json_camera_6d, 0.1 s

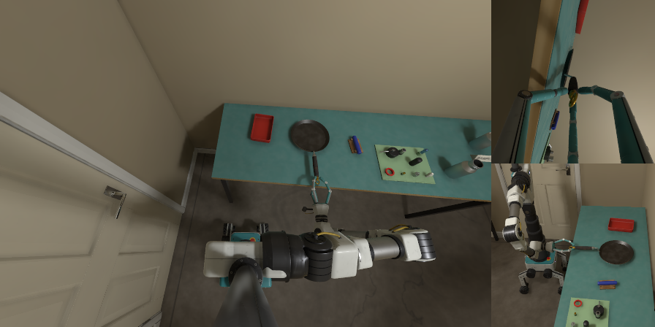R 404 88 1054, 5 -91 41, 26 -39 -89, 24, tips 0 -19 199, 16 9 199, -16 9 199. Base. Camera 1902, -1 -41 -91
{"arm": {"position": [0.404, 0.088, 1.054], "rotation": [-0.965, -0.155, -0.213, 0.258, -0.386, -0.886], "gripper": 0.024, "thumb": [0.000, -0.019, 0.199], "index": [0.016, 0.009, 0.199], "middle": [-0.016, 0.009, 0.199]}, "base": [0.000, 0.000, 0.000]}

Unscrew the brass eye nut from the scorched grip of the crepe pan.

{"arm": {"position": [0.404, 0.089, 1.055], "rotation": [-0.965, -0.154, -0.211, 0.256, -0.387, -0.886], "gripper": 0.016, "thumb": [0.000, -0.015, 0.199], "index": [0.012, 0.007, 0.199], "middle": [-0.012, 0.007, 0.199]}, "base": [0.000, 0.000, 0.000]}
